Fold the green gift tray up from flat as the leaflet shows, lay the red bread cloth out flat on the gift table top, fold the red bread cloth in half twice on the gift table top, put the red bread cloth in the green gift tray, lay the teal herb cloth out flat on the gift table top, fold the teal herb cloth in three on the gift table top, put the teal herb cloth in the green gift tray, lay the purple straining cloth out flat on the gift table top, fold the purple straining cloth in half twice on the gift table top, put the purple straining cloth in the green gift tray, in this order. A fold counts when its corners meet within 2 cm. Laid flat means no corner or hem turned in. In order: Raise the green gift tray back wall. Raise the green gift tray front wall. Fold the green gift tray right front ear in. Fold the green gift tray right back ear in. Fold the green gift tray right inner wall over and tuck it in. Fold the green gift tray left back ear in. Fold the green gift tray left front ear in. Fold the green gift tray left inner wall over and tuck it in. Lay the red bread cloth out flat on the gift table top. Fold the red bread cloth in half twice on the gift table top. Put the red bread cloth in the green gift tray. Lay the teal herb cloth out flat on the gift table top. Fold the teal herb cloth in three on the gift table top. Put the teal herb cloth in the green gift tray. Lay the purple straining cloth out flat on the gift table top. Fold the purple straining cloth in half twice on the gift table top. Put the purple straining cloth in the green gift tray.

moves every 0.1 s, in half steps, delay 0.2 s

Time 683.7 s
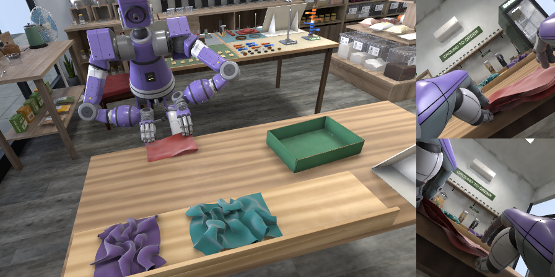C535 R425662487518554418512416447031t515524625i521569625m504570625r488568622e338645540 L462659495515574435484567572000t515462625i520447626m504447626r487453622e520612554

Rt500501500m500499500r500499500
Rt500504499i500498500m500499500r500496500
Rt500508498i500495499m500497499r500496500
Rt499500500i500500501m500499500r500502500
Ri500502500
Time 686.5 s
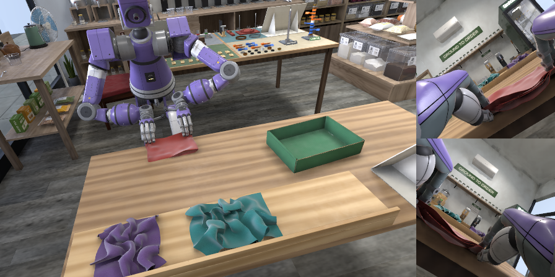C535 R425660486518558421513419443002t515535626i522552626m504552626r487547622e337644539 L462659495515574435484567572000t515462625i520447626m504447626r487453622e520612554

R501494497505500501500 L501496497
R501480490515500503500m501493497 L504484491e503486494
R502468483524500505500 L505472485e507478492
R502462483527500507500i499487495 L504468484
R503460482525500507500m500492496 L503466482
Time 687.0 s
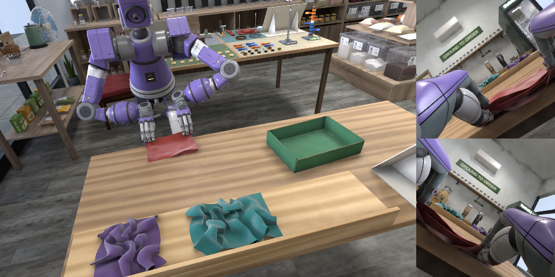C535 R425658485517563424513422439000t515536626i521551626m504552626r487547622e337644538 L462658494515574435484567572000t515462625i520447626m504447626r487453622e520611554

R504460479516500504500 L506464478505500501500
R507458475513500502500e514484469 L506462474508500502500
R507460473511502503500e518482467 L505460472508500502500
R506462474508500502500e517484469 L507462473510500501500
R506460474508500502500e517486469 L507460473510498501500
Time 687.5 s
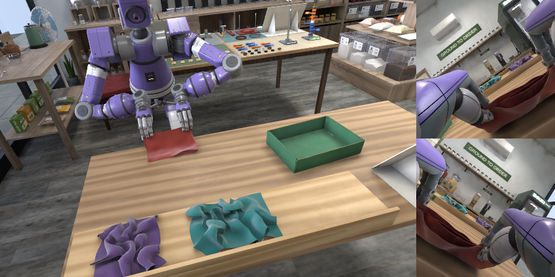C535 R426647480514577438517436425000t515536626i521550626m503551626r487547622e340641530 L463647488514577438483564575000t515462625i520447626m504447626r487453622e523604553

R503466477508500502500 L505466476
R502480487 L502480487503500501500
hold
R500500500
hold
